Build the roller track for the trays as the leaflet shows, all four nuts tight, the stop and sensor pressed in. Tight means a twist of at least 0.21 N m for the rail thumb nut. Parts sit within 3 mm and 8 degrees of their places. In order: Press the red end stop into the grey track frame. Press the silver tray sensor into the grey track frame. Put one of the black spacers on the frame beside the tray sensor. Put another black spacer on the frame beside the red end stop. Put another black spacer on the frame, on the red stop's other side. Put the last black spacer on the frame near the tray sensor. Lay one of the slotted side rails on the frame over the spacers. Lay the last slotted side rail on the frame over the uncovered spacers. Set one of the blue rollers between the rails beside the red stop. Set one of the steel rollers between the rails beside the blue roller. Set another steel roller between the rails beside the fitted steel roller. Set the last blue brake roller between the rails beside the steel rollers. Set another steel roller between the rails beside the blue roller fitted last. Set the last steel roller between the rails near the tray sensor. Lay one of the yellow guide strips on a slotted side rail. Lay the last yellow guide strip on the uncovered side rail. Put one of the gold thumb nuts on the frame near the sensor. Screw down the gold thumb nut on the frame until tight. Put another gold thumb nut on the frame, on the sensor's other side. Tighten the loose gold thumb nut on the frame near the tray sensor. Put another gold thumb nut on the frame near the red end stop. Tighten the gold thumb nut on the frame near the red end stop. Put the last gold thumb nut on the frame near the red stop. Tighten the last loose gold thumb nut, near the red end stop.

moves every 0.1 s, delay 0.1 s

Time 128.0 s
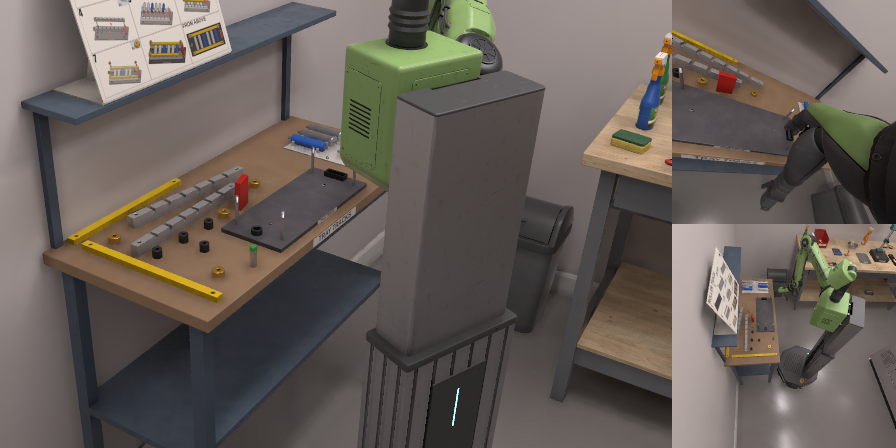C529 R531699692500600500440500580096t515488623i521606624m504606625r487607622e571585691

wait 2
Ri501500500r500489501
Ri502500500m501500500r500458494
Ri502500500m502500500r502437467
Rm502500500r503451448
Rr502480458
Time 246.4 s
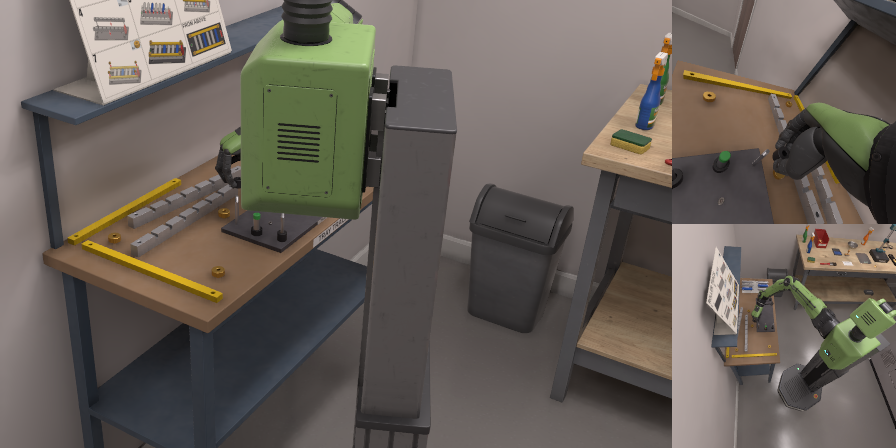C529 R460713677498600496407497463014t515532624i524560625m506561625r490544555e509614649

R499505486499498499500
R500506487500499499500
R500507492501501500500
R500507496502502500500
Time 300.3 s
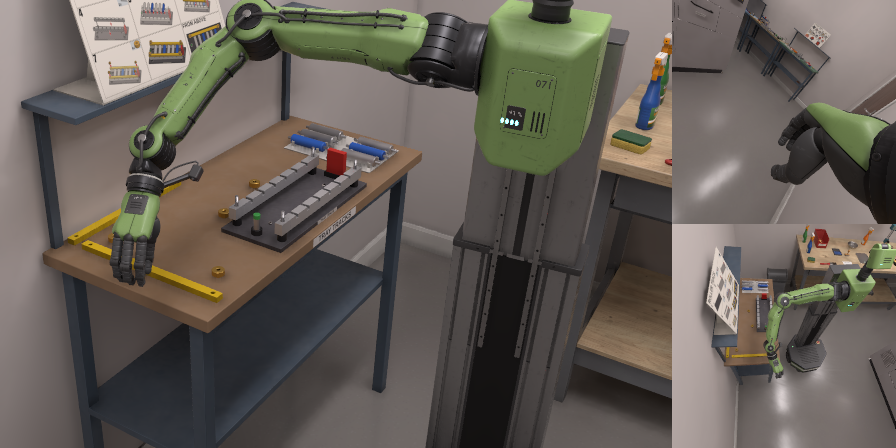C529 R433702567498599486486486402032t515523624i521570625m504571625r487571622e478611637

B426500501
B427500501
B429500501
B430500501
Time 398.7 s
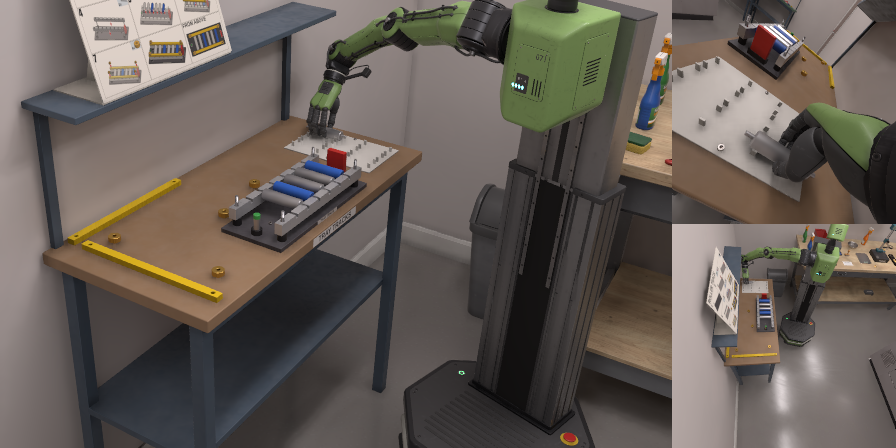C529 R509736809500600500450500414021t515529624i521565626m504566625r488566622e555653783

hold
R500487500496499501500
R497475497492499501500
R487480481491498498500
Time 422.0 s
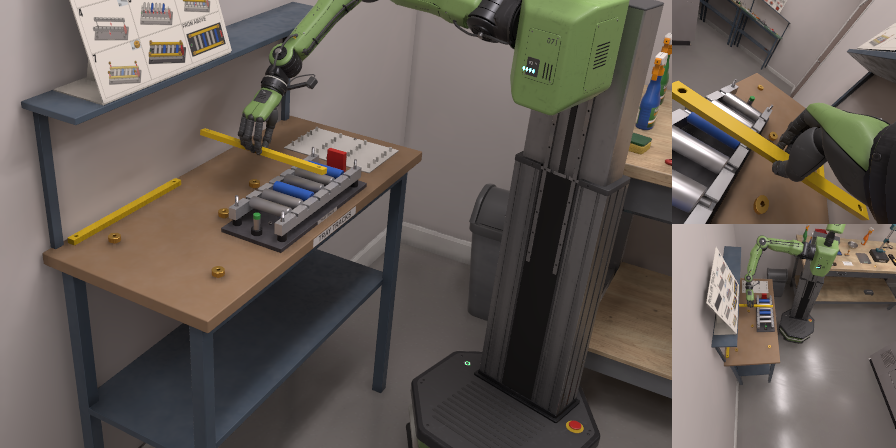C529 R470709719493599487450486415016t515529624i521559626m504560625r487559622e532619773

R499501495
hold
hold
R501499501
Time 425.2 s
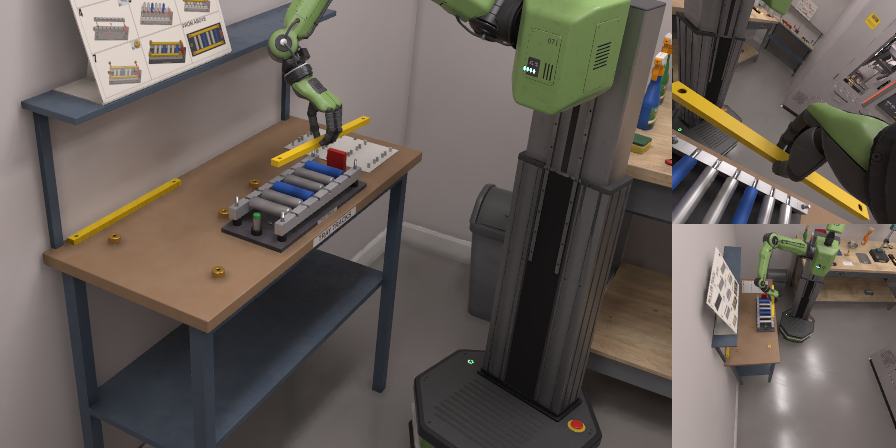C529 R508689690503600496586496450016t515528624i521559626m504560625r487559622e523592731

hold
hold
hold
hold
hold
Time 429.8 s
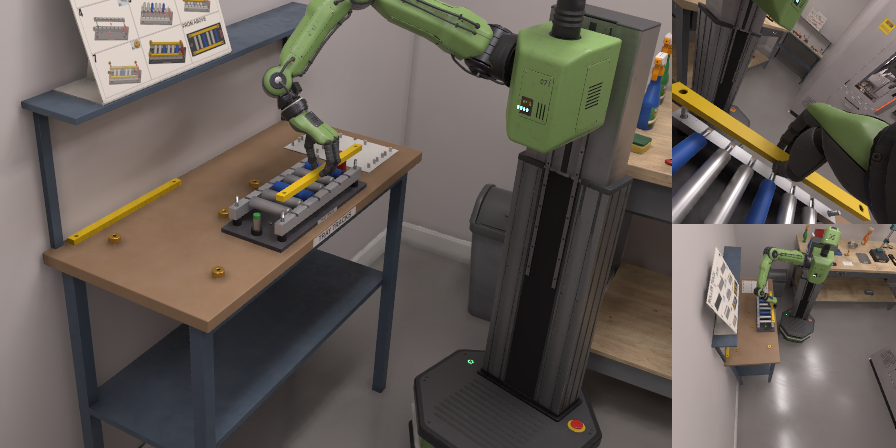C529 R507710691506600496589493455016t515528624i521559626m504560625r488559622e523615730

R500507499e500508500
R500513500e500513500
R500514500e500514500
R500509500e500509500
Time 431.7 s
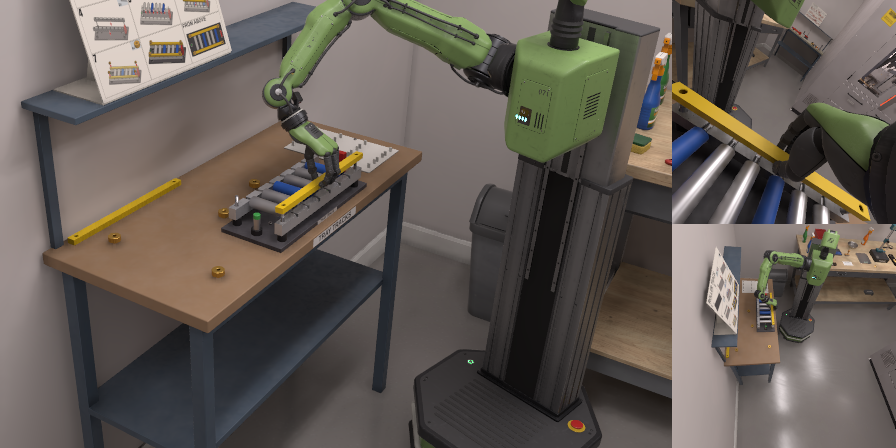C529 R507717691506600500588495454016t515528624i521559626m504560625r488559622e522621728

R500503499500500501500
hold
hold
hold
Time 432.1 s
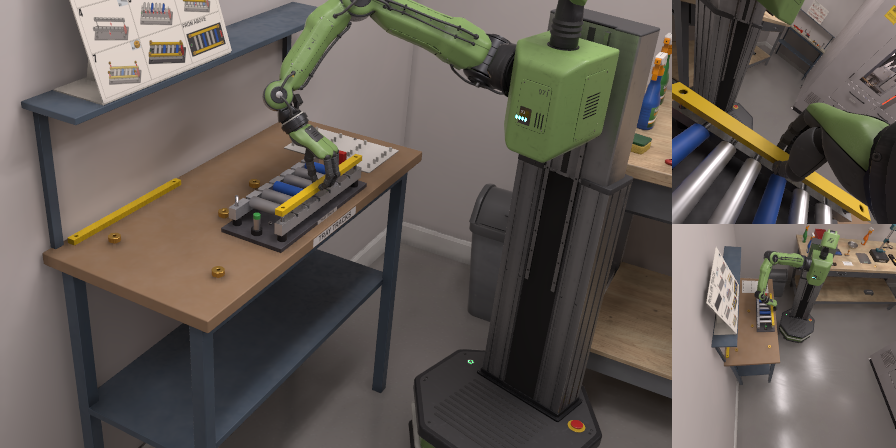C529 R507718691505600500588495454016t515528624i521559626m504560625r488559622e522621728

R500502500
R500508500e500508500
R500513500e500514500
R500512499e501513500
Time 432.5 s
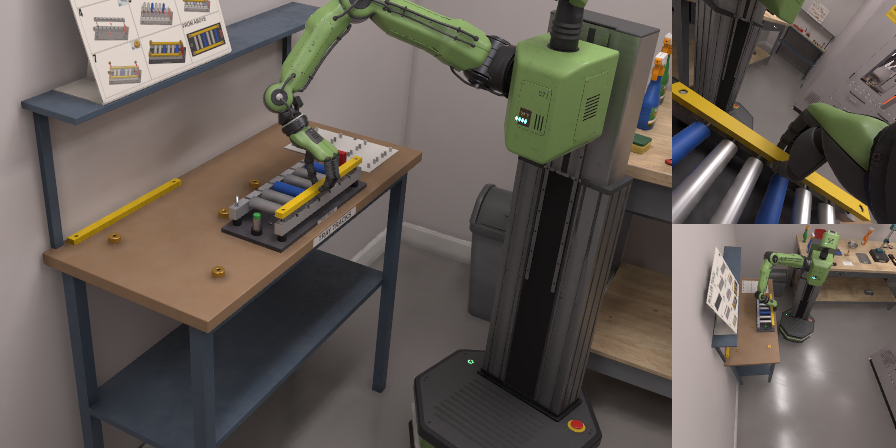C529 R507721691505600500588495454016t515528624i521559626m504560625r488558622e522624728

R500506499
hold
hold
Rt500505499i500497499m500499499r500499499
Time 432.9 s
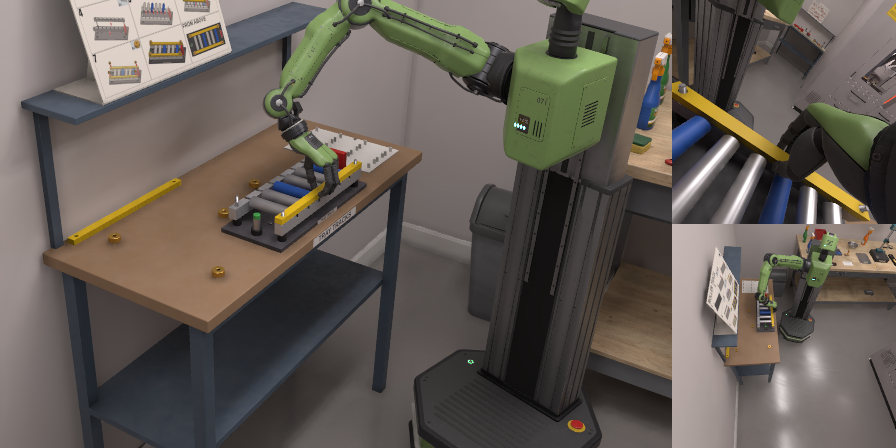C529 R507723691505600500588496454016t515528624i521559626m504560625r488558622e522625728

Rt500501500i500499500m500499500r500499500
Rt500499500i500501500m500502500r500502500
Rt500498500i500503500m500503500r500503500
Rt500497500i500504500m500504500r500504500
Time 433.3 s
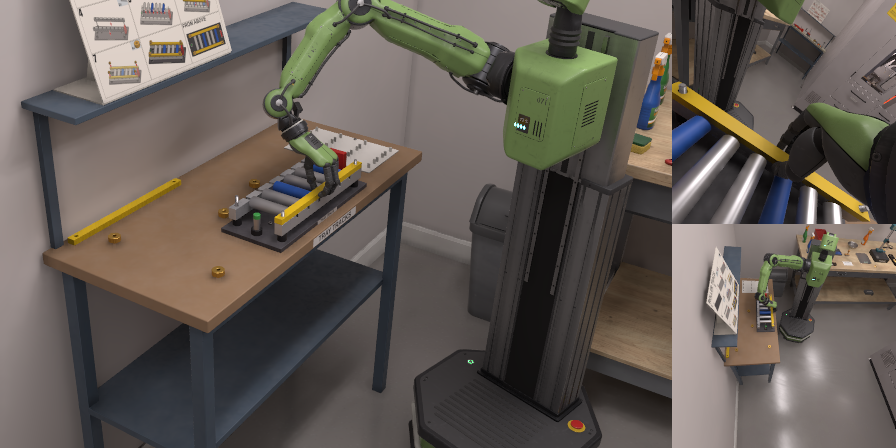C529 R507723691505600500588496454019t515526625i521561626m504561625r488560622e522625728

Rt500495500i500508500m500506501r500508500
Rt500498500r500508500
Rt500501499i500504499m500504500r500505500
Rt500502500
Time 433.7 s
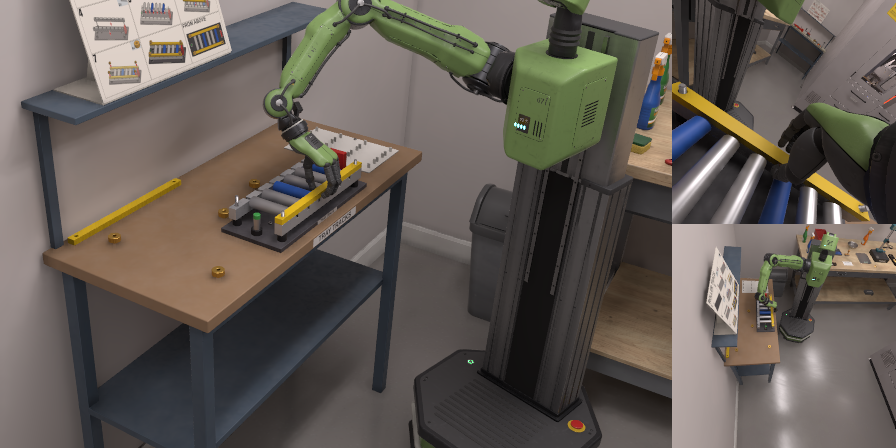C529 R507723691505600500588496454029t515524624i521568626m504567625r488569622e522625728

Rm500501500
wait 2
R500498500
R500492500e500493500
R500486500e500486500
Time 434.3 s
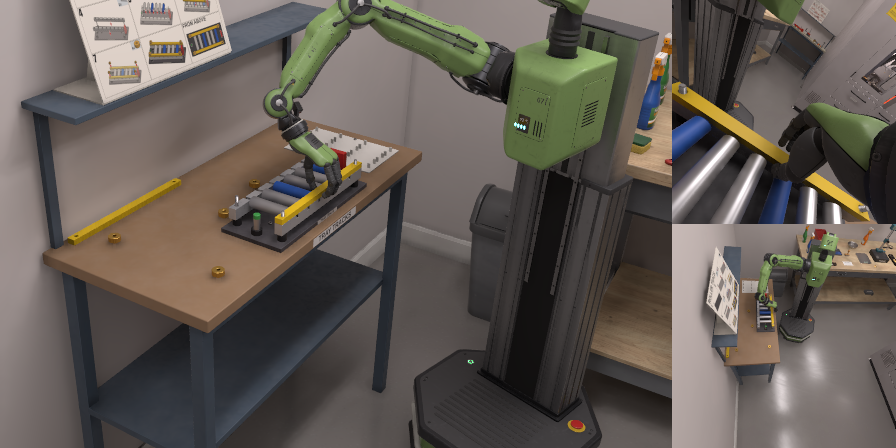C529 R507722691505600500588495454028t515525625i521569625m504568625r488569622e522624728

R501483500e500483499
R501488500e500488500
hold
hold
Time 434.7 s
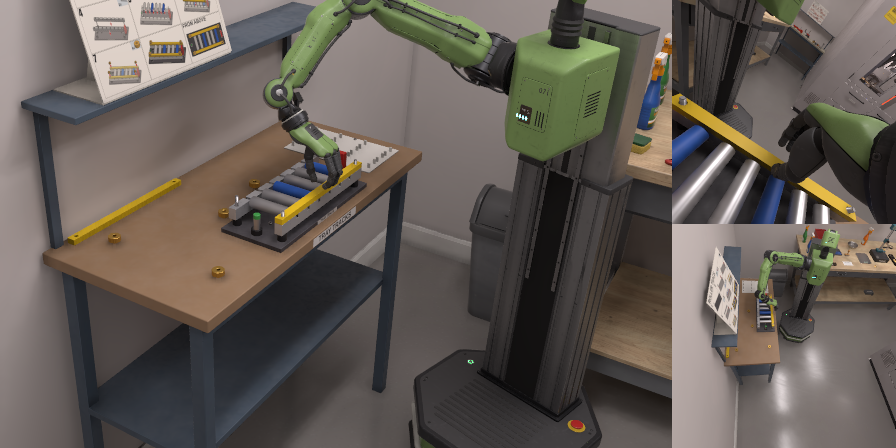C529 R507716691505600500588496454028t515525625i521569625m504568625r488569622e522619728

hold
hold
hold
hold
Rt500494501i500508502m500493495r500497498
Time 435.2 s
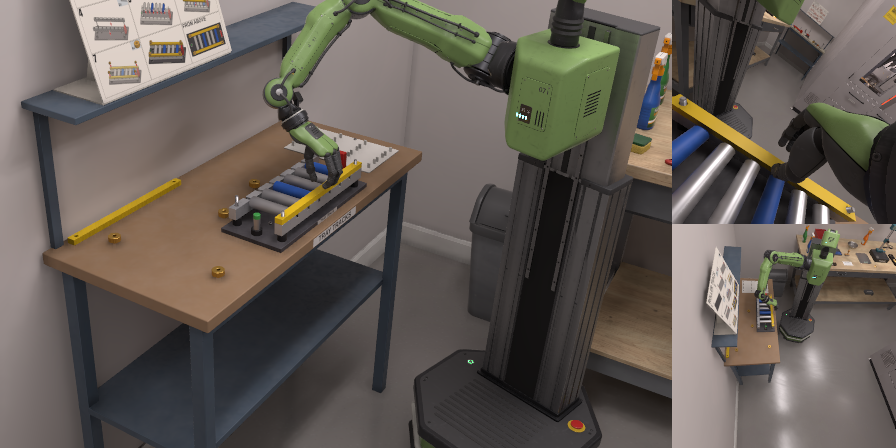C529 R507716691505600500588495454028t515525625i521569625m504568625r488569622e522619728

Rt500481502i498522502m501480480r501483488
Rt500470500i495531499m502477464r501474471
Rt500471497i495527496m501486463r502476456
Rt500481496m501496472r501490460
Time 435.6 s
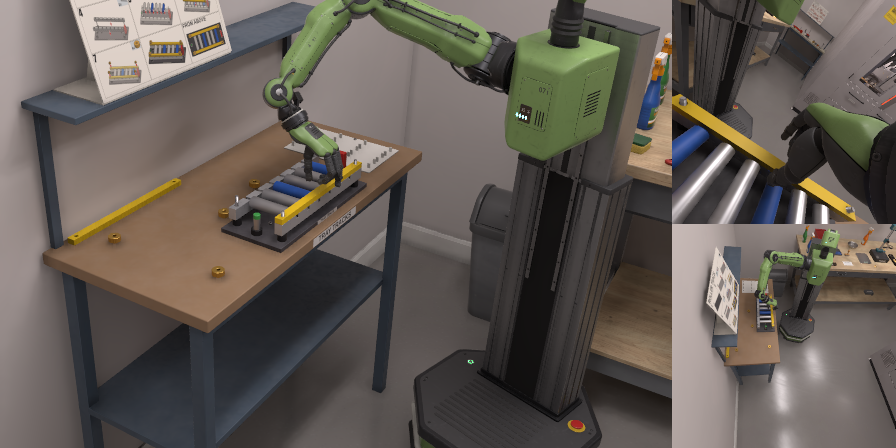C529 R507716691505600500588495454054t515501626i517596626m505545595r489545599e522619728

Rr501499477
Rm500499494r500501491
hold
Rt502501500m500500499
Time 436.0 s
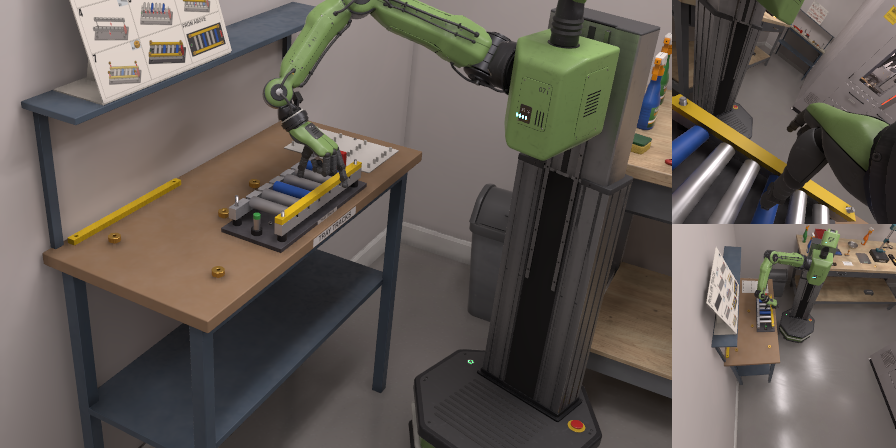C529 R507716691505600500588495454071t515488623i515606624m506543575r490540567e522619728

Rt522514503i502509496m500501509r500500502
Rt551543495i505518491m498517537r500500520
Rt557572476i509531480m497565549r497532550
Rt529587457i509528479m499598522r493585541
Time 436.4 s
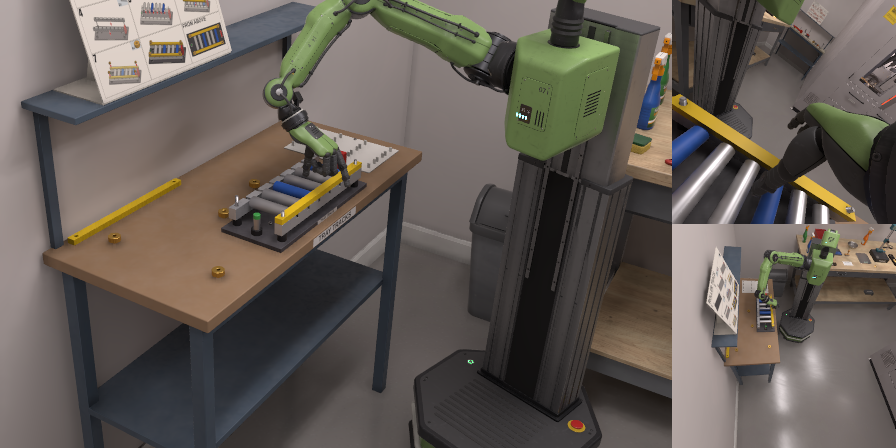C529 R507716691505600500588495454055t555514623i519619617m505551603r490538581e522619728

Rt492574458m501589487r493600507
Rt479543474i503506493r496569480
Rt488514492i501500499m500507493r500517490
Rt496500503i501496504m500483512r501498501
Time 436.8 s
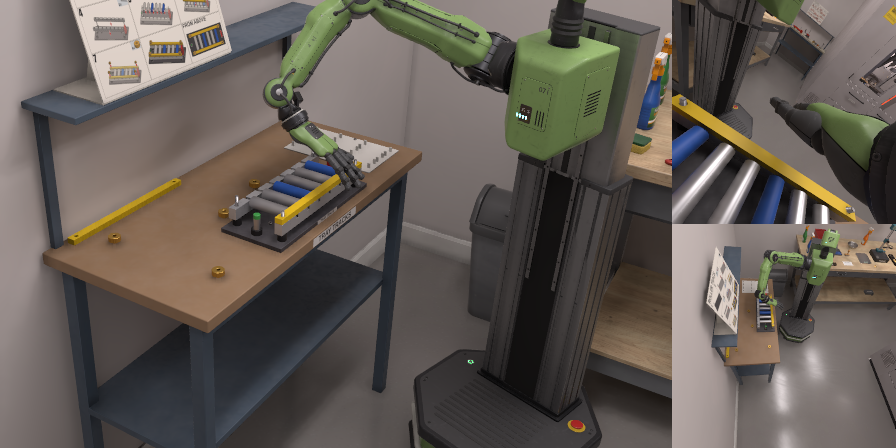C529 R507716691505600500588495454032t562599577i527641600m504651605r482640603e522619728

Rt494491511i502487511m500433519r502461518
Rt486486515i502478516m501400485r505415501
Rt477482513i502482511m501416450r506410462
Rt479487506i501489506m501462442r505445440
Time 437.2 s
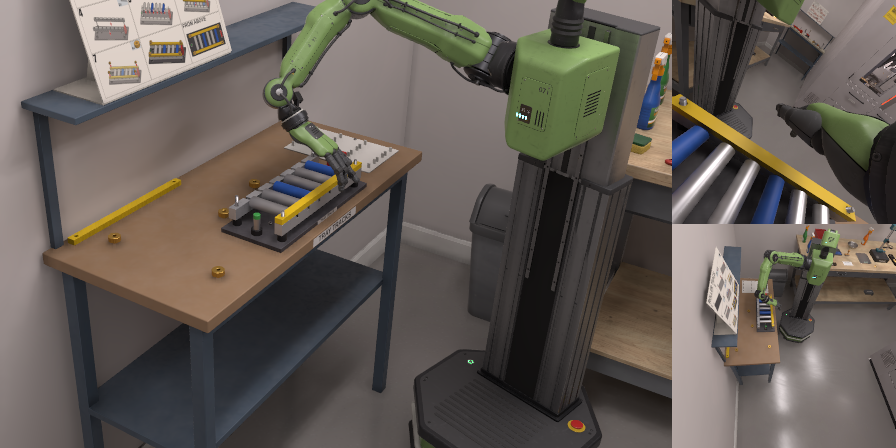C529 R507716691505600500588495454000t550589591i528619618m505558612r486570616e522619728

Rr502485455
Rt495498500i500499500
Rt499498501i500499500m500500497r500500495
R500499500i500501499
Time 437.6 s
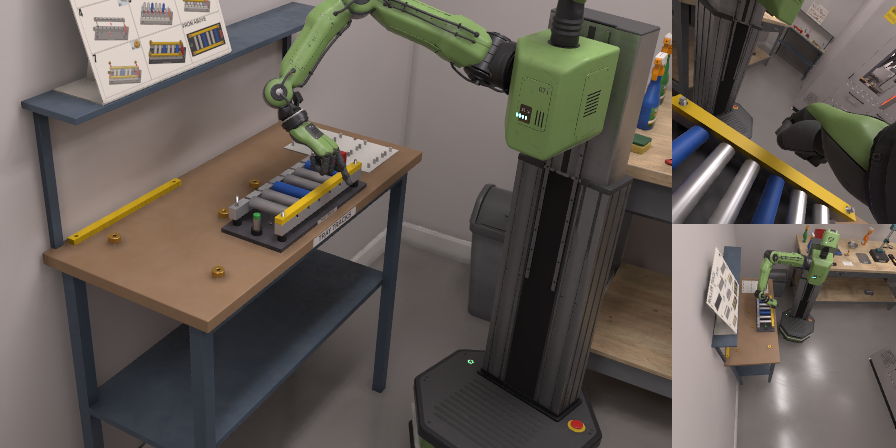C529 R507716691505600500588495454000t533580594i528608623m505540565r490537560e522619728

R500495500t500499500m500500499e500494500
R501488500e500487500
R501481500e500481500
R501475500e500478500
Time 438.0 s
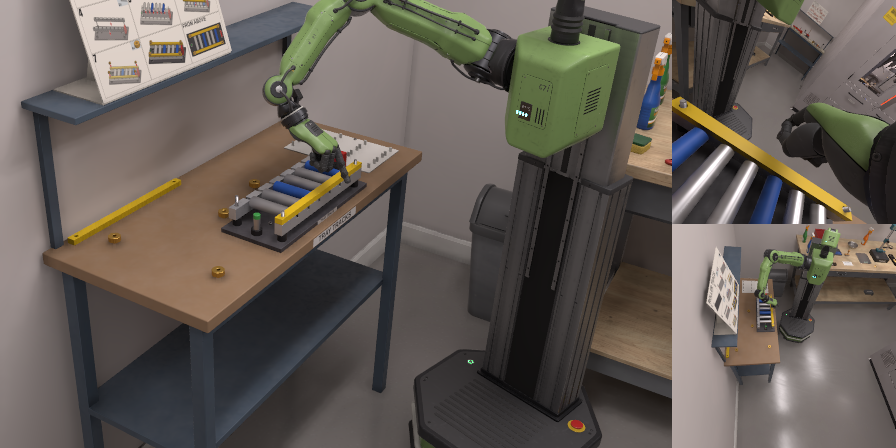C529 R507713691505600500588495454000t533578594i528606624m505540564r490537559e522615728

R500472500e501476501
R500474500e500477501
R500477501e500478500
R501478501e500478500
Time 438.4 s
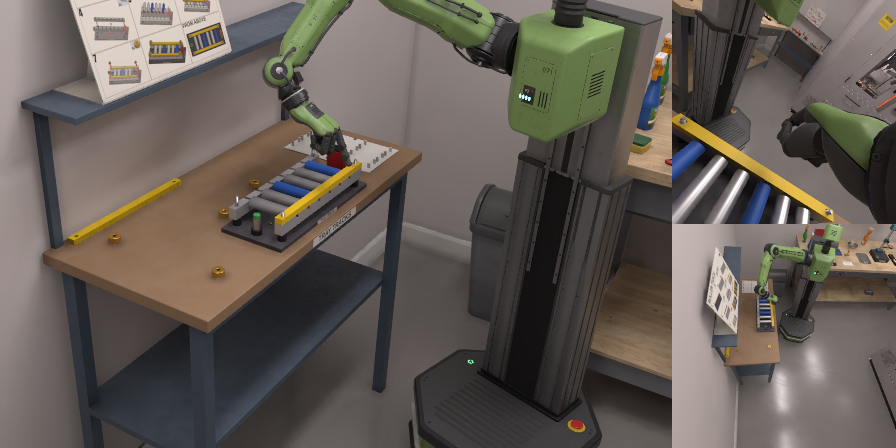C529 R507702691505600500588495454000t533578594i528606624m505540564r490537559e523604728

R501478501e500478500
R501476500e500477500
R500476500e500477500
R500479500e500479499
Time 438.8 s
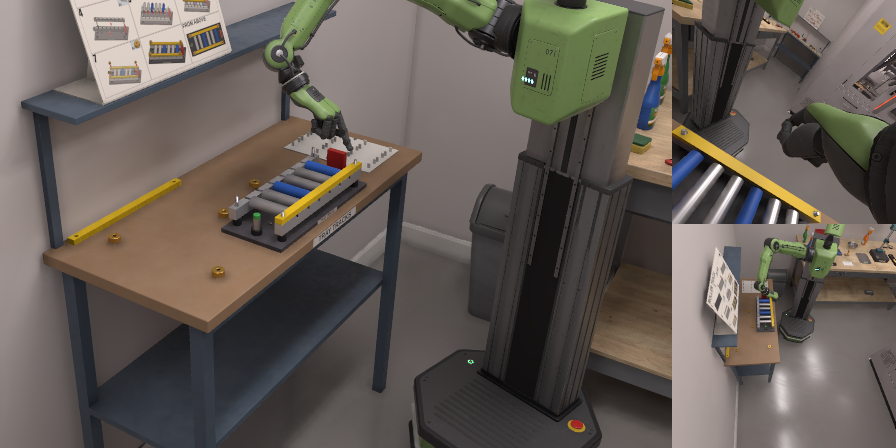C529 R507692691506600500588495453000t533578594i528606624m505540564r490537559e523594728

R501485501e499482499
R501493501
R500498500
hold
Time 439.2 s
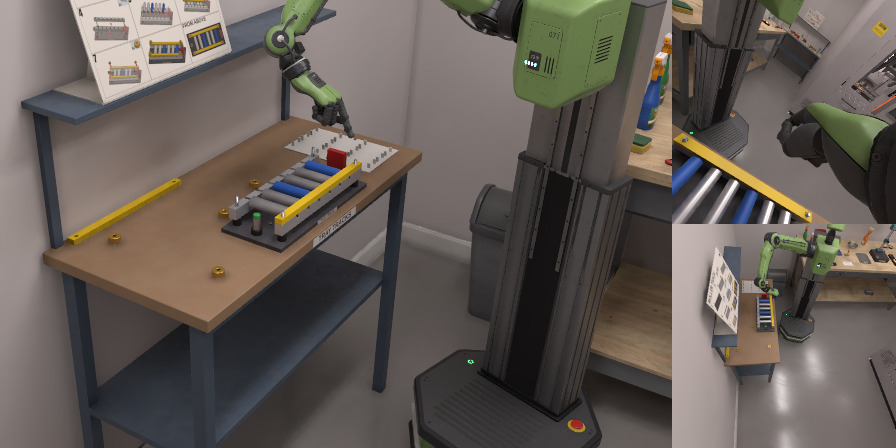C529 R507687691505600500588495454000t533578594i528606624m505540564r490537559e522590728

hold
hold
hold
B500500507
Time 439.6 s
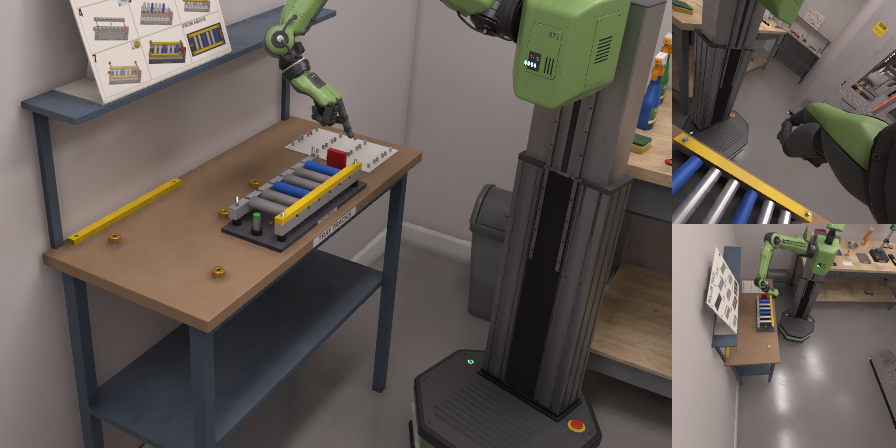C529 R507686691505600500588495454000t533578594i528606624m505540564r490537559e522589728

B500500523
B500500542
R501500497 B500500552
B500500550
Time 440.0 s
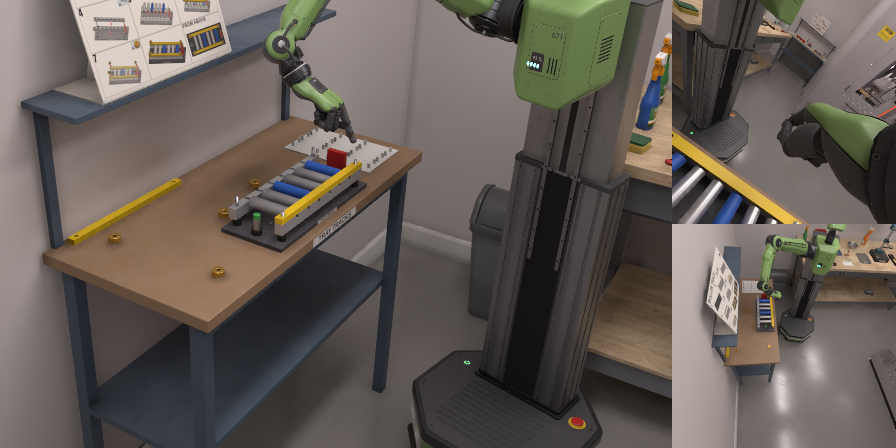C529 R509686677505600500593495463000t533578594i528606624m505540564r490537559e521589715

B500500537
B500500518
R499500503 B502500503
B506500498
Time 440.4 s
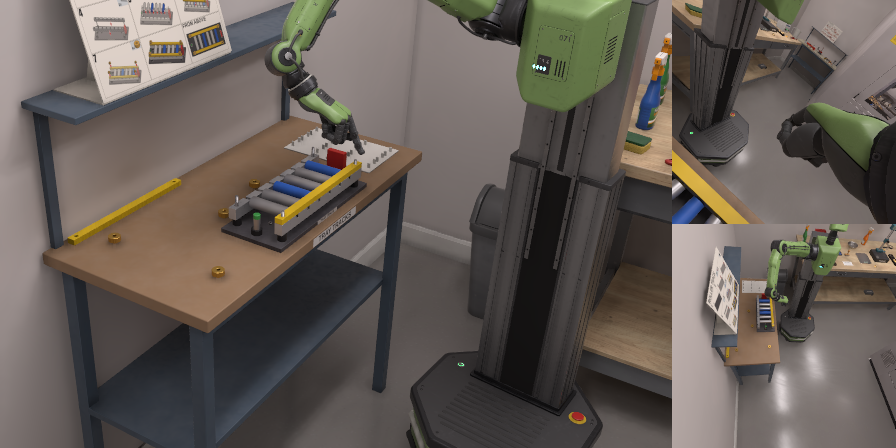C529 R512686667505600501595496470000t533578594i528606624m505540564r490537559e520589706

B512500499
B518500499
B523500500
B527500500
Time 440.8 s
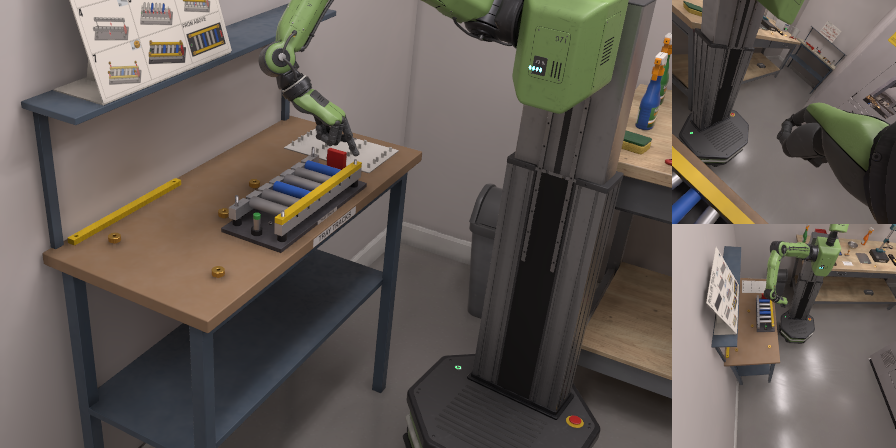C529 R507686662505600501595496469000t533578594i528606624m505540564r490537559e516589701

B531500500
B536500499
B542500500
B546500500
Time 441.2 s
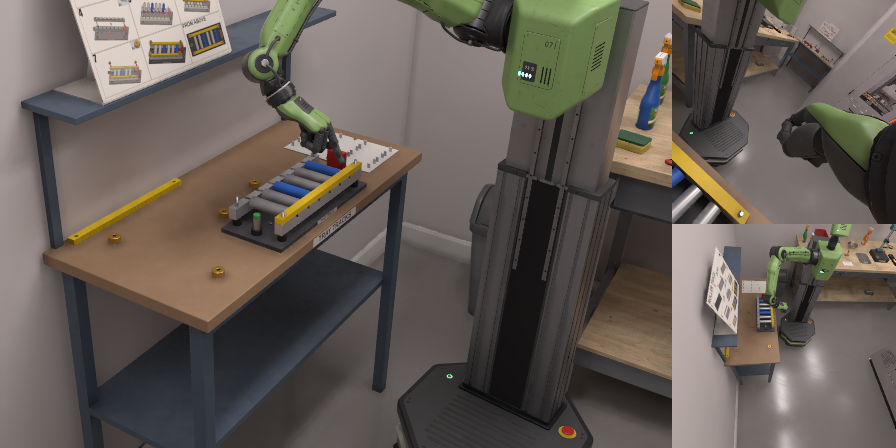C529 R499686650505600500595496469000t533578594i528606624m505540564r490537559e507589689

B550500500
B553500500
B557500500
B560500500
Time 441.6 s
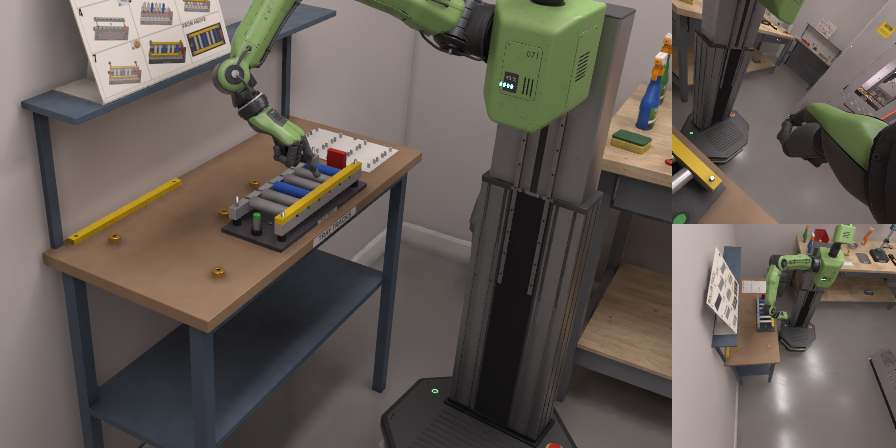C529 R485686631505600501595495469000t533578594i528606624m505540564r490537559e494589671

B563500500
B566500500
B569500500
B571500499
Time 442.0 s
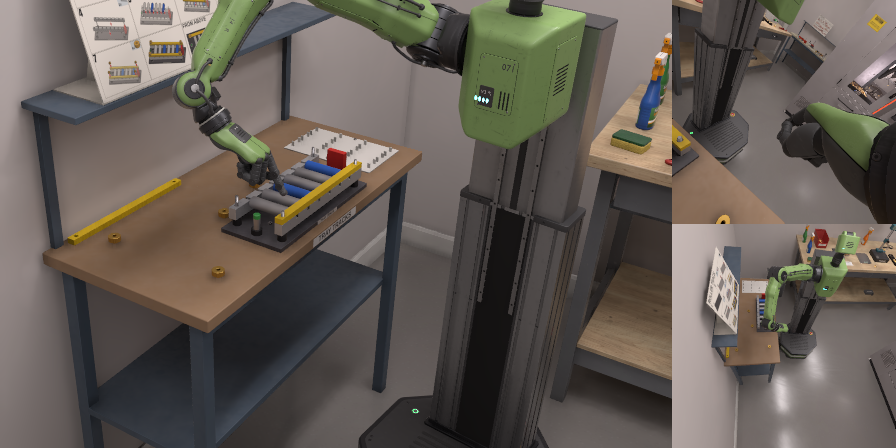C529 R468687609505600501595495469000t533578594i528606624m505540564r490537559e477589648

B573500499
B573500500
B574500500
B576500500
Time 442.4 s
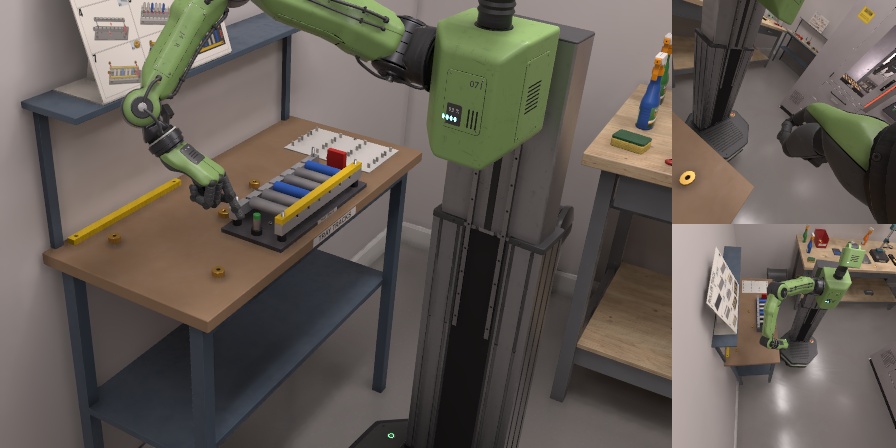C529 R450687583505600501595495469000t533578594i528606624m505540564r490537559e459589622

B576500500
B576500500
B575500500
B574500500
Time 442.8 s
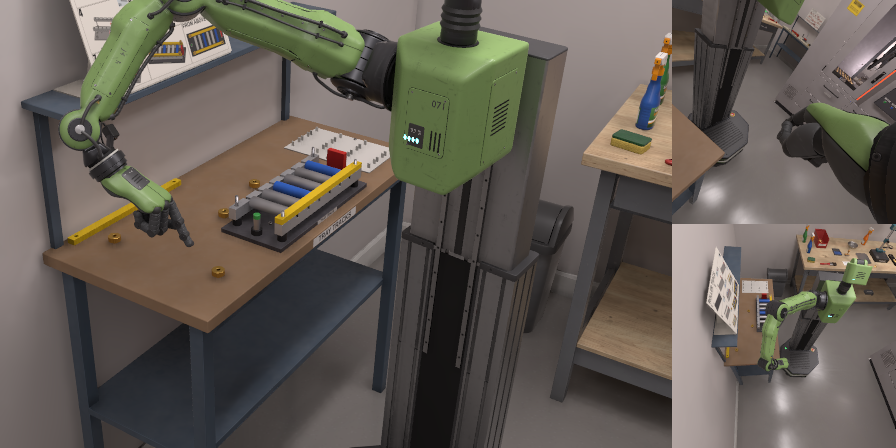C529 R430687557505600501595495469000t533578594i528606624m505540564r490537559e439589596

B573500500
B572500499
B570500499
B568500500
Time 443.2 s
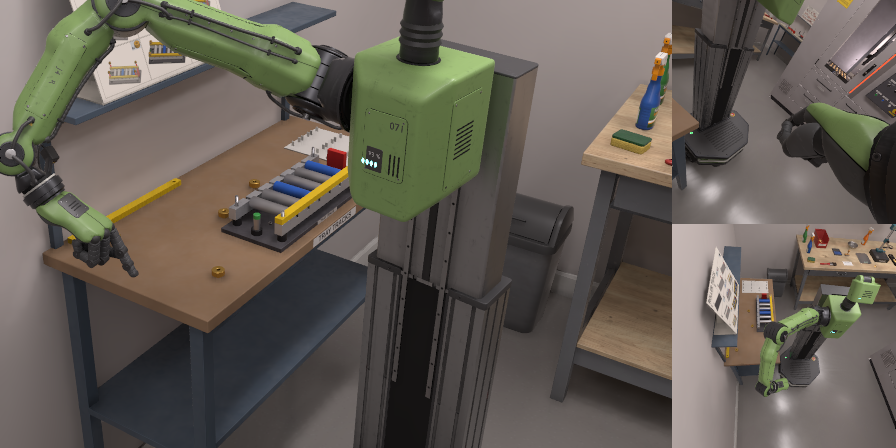C529 R412687532505600501595495469000t533578594i528606624m505540564r490537559e421589571

B566500500
B563500500
B560500500
B556500500
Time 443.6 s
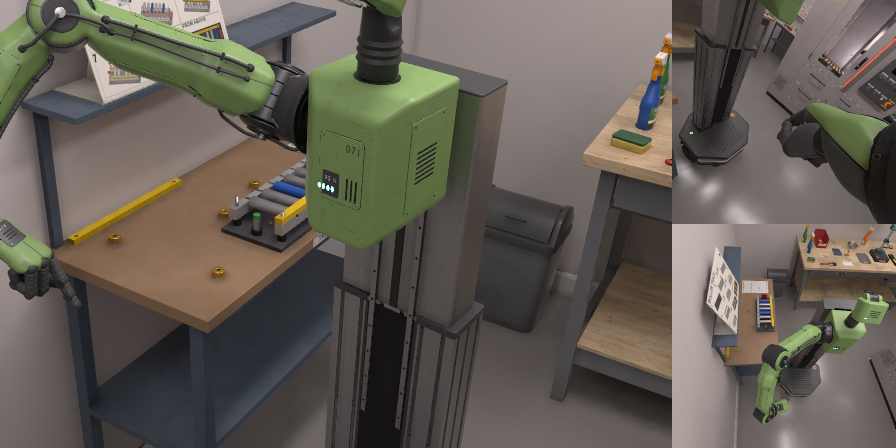C529 R396687510505600501595495469000t533578594i528606624m505540564r490537559e405589549

B552500500
B548500500
R501499501 B544500500
B540500500
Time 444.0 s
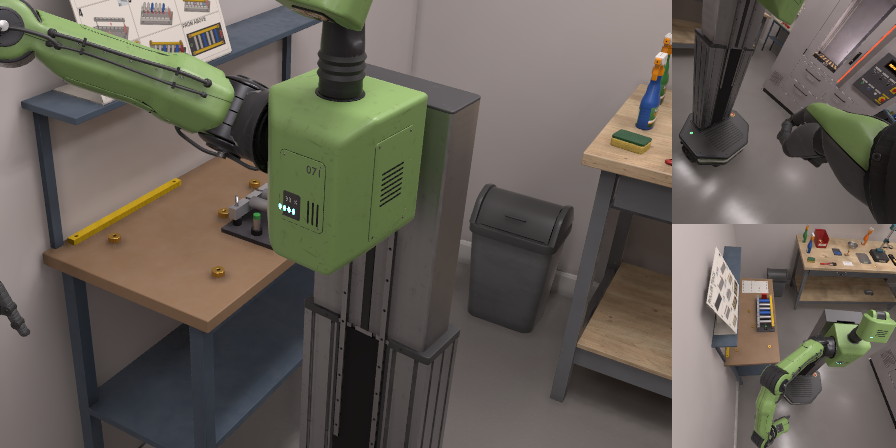C529 R384687493505600501595495469000t533578594i528606624m505540564r490537559e392589532

B536500500
B531500500
B526500500
B521500500
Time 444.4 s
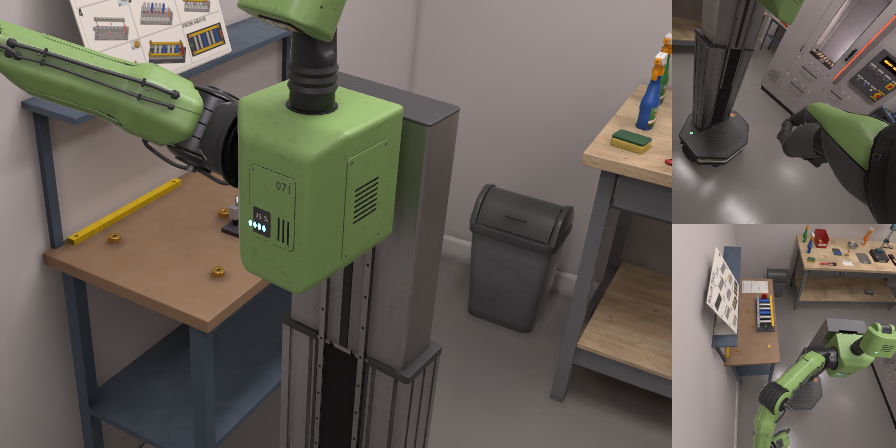C529 R375687481505600501595495469000t533578594i528606624m505540564r490537559e384589521

B516500500
B510500500
B505500500
B501500496
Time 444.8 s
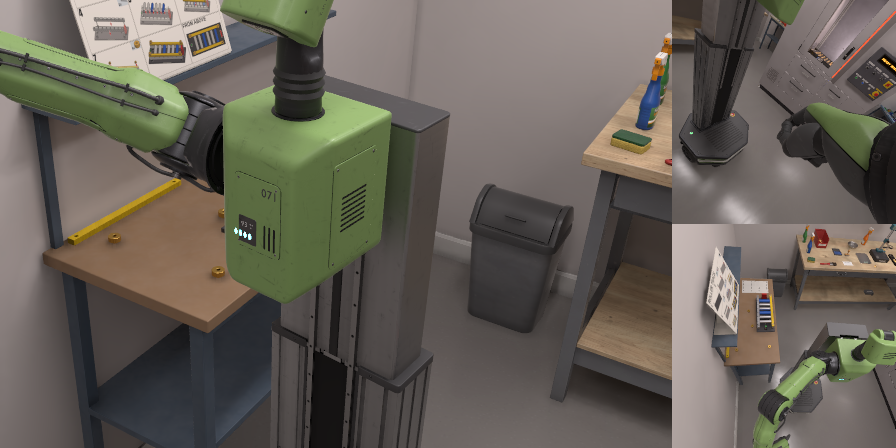C529 R372687478505600501595495469000t533578594i528606624m505540564r490537559e381589517

B500500487
B500500474
B500500462
R499500501 B500500451
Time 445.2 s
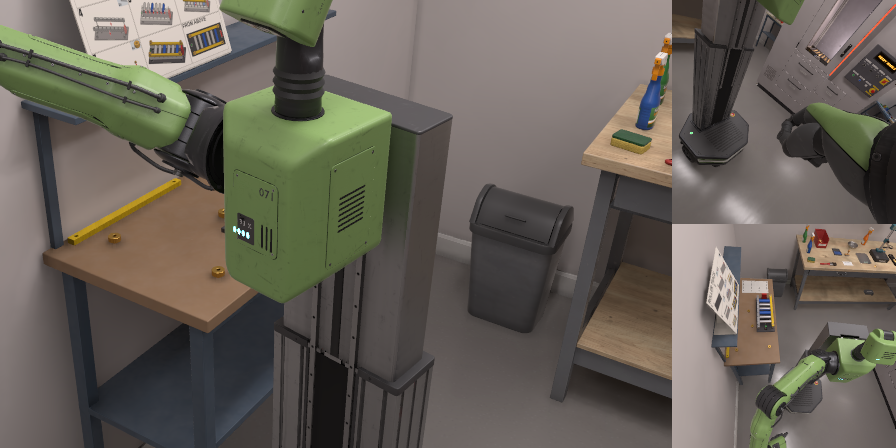C529 R370686487505600500593495463000t533578594i528606624m505540564r490537559e382589525

B500500441
B500500433
R501500501 B500500427
B500500423
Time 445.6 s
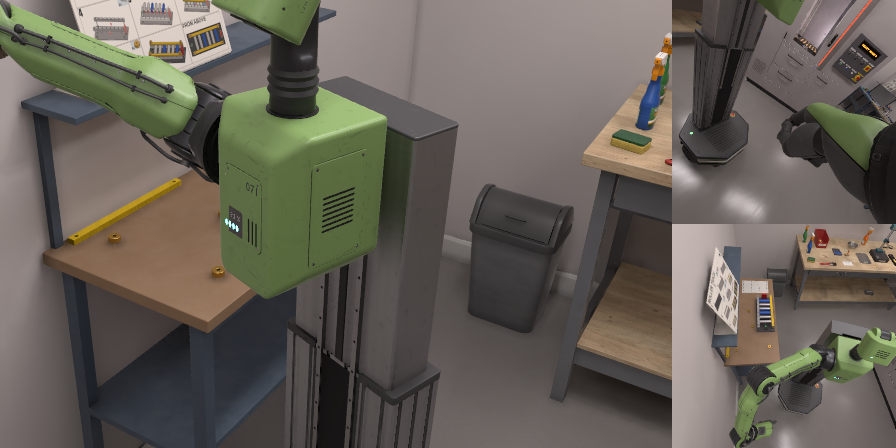C529 R367686513505600499584495445000t533578594i528606624m505540564r490537559e386590549

B500500422
B500500424
B500500426
B500500431
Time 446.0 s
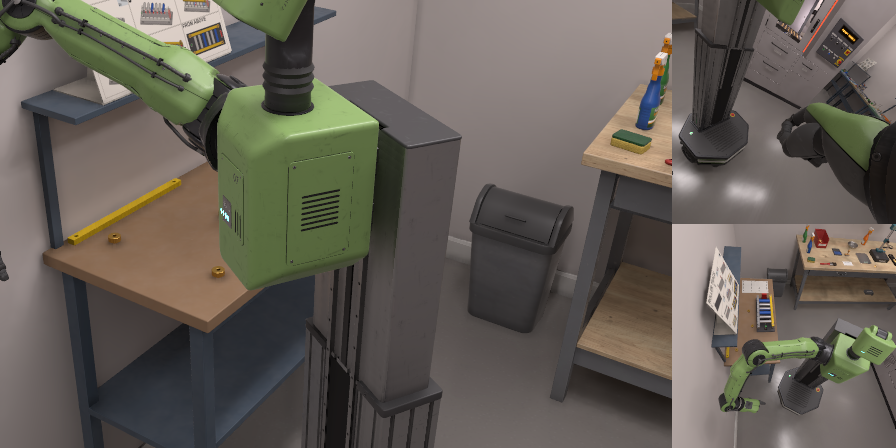C529 R371687545505600498569495428000t533578594i528606624m505540564r490537559e397590575

B500500438
B500500448
B500500458
B500500470
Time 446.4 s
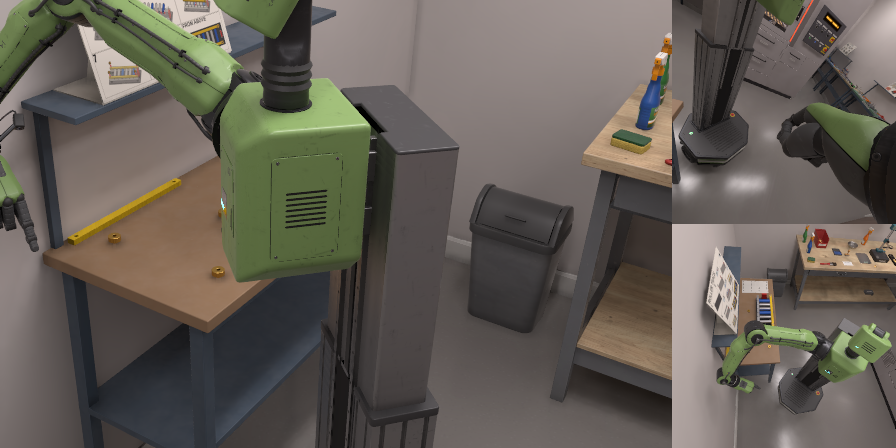C529 R377687566504600497557495418000t533578594i528606624m505540564r490537559e408590592

B500500483
R500499498
hold
hold
